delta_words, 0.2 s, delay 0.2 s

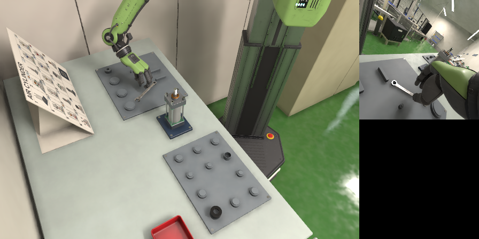R -126 832 887, 11 98 -14, 80 -17 -57, 20, tips 15 29 124, 24 65 126, 6 65 125, -10 40 66. Base. Camera 881, 2 77 64, 100 -3 0

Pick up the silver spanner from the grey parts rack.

R right 1 up 48 tipaway 0 open 1t500500500i500500500m500500500r500499500 B500500500
